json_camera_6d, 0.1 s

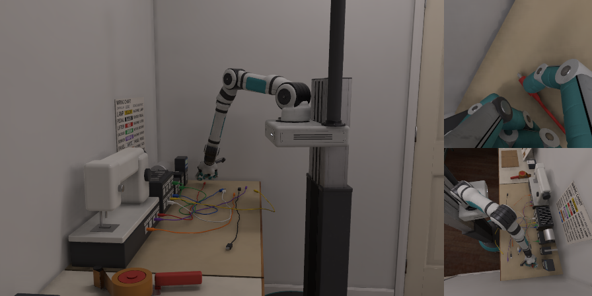R -95 170 2260, -16 64 75, -41 65 -64, 36, tips 0 26 110, 22 -7 138, -15 -17 77, -17 24 141, -27 -9 147. Base. Camera 561, 0 -99 -15
{"arm": {"position": [-0.095, 0.170, 2.260], "rotation": [0.896, 0.416, -0.156, -0.412, 0.648, -0.640], "gripper": 0.036, "thumb": [0.000, 0.026, 0.110], "index": [0.022, -0.007, 0.138], "middle": [-0.015, -0.017, 0.077], "ring": [-0.017, 0.024, 0.141], "little": [-0.027, -0.009, 0.147]}, "base": [0.000, 0.000, 0.000]}

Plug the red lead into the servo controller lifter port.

{"arm": {"position": [-0.095, 0.172, 2.261], "rotation": [0.896, 0.416, -0.154, -0.412, 0.649, -0.639], "gripper": 0.038, "thumb": [0.000, 0.028, 0.107], "index": [0.024, -0.007, 0.140], "middle": [-0.014, -0.017, 0.080], "ring": [-0.018, 0.025, 0.142], "little": [-0.027, -0.009, 0.147]}, "base": [0.000, 0.000, 0.000]}
